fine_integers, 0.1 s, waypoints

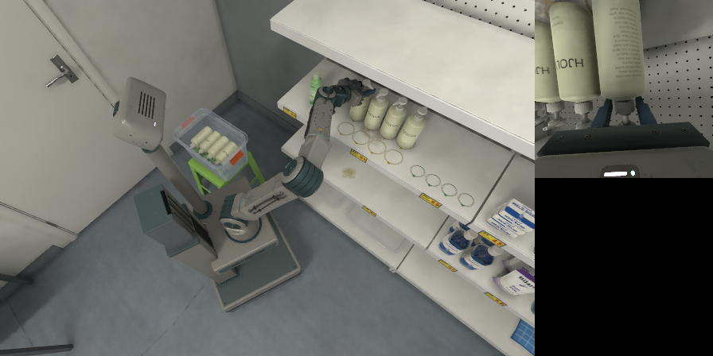R 727 156 1053, 95 8 -30, -8 100 0, 41. Base. Camera 83 -446 1890, 13 45 -88, 90 -43 -9
72672,15608,105277,-709,18719,580,4106,0,0,0

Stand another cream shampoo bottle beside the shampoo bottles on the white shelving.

72554,15762,105371,-1385,17637,1254,4598,-1,-5,3
